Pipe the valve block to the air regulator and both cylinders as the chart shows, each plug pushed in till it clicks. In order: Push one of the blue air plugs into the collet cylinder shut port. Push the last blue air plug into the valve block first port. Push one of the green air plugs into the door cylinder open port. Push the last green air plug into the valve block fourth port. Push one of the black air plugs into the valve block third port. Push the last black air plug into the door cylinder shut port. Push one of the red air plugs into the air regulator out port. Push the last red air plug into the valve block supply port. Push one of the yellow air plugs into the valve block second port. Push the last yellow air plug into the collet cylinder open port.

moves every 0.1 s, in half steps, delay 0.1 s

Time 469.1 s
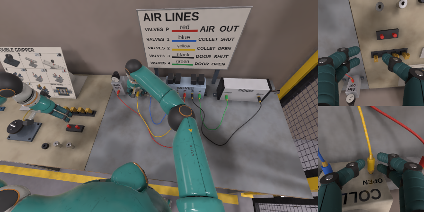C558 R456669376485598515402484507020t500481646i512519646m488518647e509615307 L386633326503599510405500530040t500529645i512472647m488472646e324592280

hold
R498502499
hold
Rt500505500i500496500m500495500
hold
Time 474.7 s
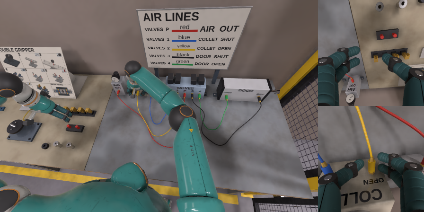C558 R456669377487598518402485509024t500479645i512519647m488520646e510615307 L386633326503599510405500530040t500529645i512472647m488472646e324592280

R505470496
R504466488
R501464468
R499464452
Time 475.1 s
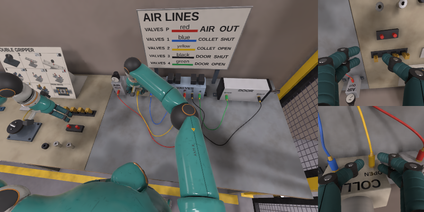C558 R457662375487597518402485509024t500479645i512519647m488520646e514613308 L386633326503599510405500530040t500529645i512472647m488472646e324592280

R503466447500498500500
R506468449500496497500
R509470452500496497500
R512468451500496497500t500496500i500505500m500504500e531500496
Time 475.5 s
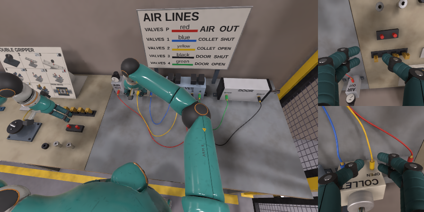C558 R457656365487597519401486508024t500479645i512519647m488520646e521612307 L386633326503599510405500530040t500529645i512472647m488472646e324592280

R516468452500494497500t500487500i500513500m500513500
R522468454501494496500t500479500i500521500m500521500
R527470455499494494500t500481500i500520500m500520500
R528472453498494496500
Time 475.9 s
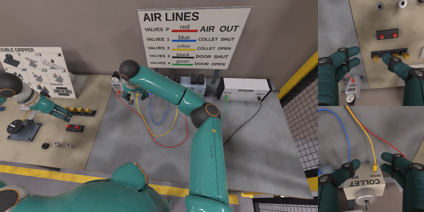C558 R462648353489598519401489503051t500465646i512533647m488533647e531611306 L386633326503599510405500530040t500529645i512472647m488472646e324592280

R532472454500494497500
R537472455500496497500
R541472456501496496500t500499500e545480487
R544472456501494496500e551464483
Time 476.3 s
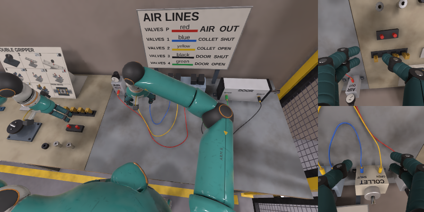C558 R468642345491598519400491500069t500457645i512543647m488543647e538609304 L386633326503599510405500530040t500529645i512472647m488472646e324592280

R548474456499494494500e554466478
R553476457498494496500e555464474
R559478459500494497500e560462468
R563478460501494496500e561470463
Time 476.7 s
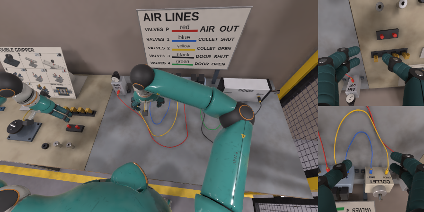C558 R480636334493598520400494495070t500456645i512543647m488543647e553600297 L386633326503599510405500530040t500529645i512472647m488472646e324592280

R566480460e560474458
R568480461500496497500e563466450
R572480462500494497500e562468444
R577482465499494494500e560480440
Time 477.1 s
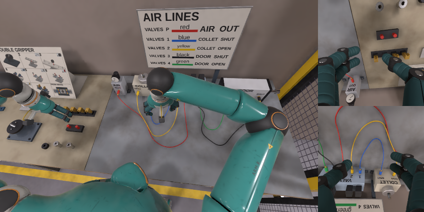C558 R493632326495598521400496492070t500456645i512543647m488543647e563595290 L386633326503599510405500530040t500529645i512472647m488472646e324592280

R577484468499494494500
R577484471
R569490475500498497500
R557492481
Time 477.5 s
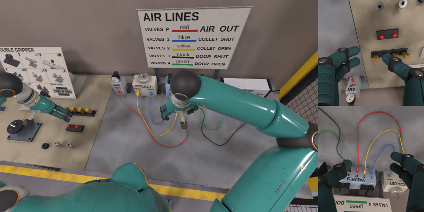C558 R511628318497598521401499488070t500456645i512543647m488543647e578591272 L386633326503599510405500530040t500529645i512472647m488472646e324592280

R544494488
R532496491
R518498496
R506500499500498500500
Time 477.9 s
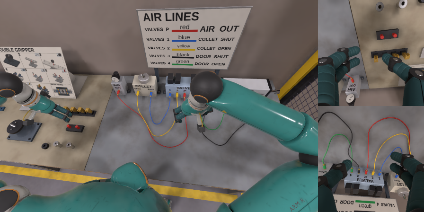C558 R520627315497598521401500487070t500456645i512543647m488543647e583590265 L386633326503599510405500530040t500529645i512472647m488472646e324592280

hold
hold
E503499
E519492
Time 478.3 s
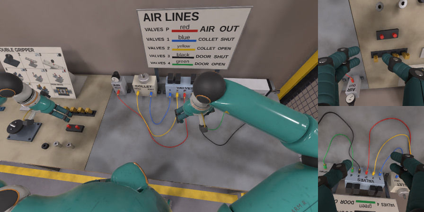C558 R520627316497598521401500486070t500456645i512543647m488543647e583591265 L386633326503599510405500530040t500529645i512472647m488472646e324592280

E549479
E581466
E602457
E604456
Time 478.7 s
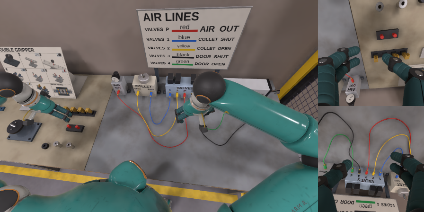C558 R520627316497598521401500486070t500456645i512543647m488543647e583591265 L386633326503599510405500530040t500529645i512472647m488472646e324592280

E584464
hold
hold
hold
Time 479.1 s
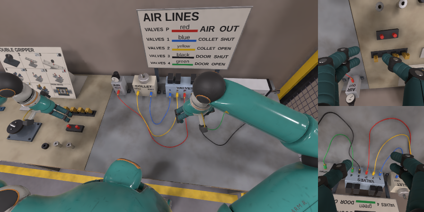C558 R520627316497598521401500486070t500456645i512543647m488543647e583591265 L386633326503599510405500530040t500529645i512472647m488472646e324592280

hold
hold
hold
hold
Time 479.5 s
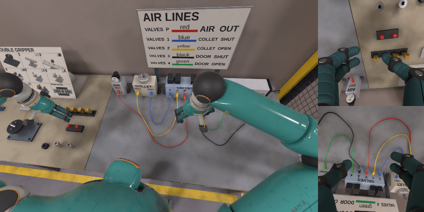C558 R520627316497598521401500486070t500456645i512543647m488543647e583591265 L386633326503599510405500530040t500529645i512472647m488472646e324592280

hold
hold
hold
hold
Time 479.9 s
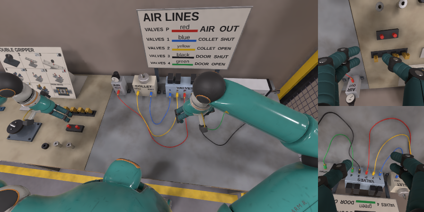C558 R520627316497598521401500486070t500456645i512543647m488543647e583591265 L386633326503599510405500530040t500529645i512472647m488472646e324592280

done
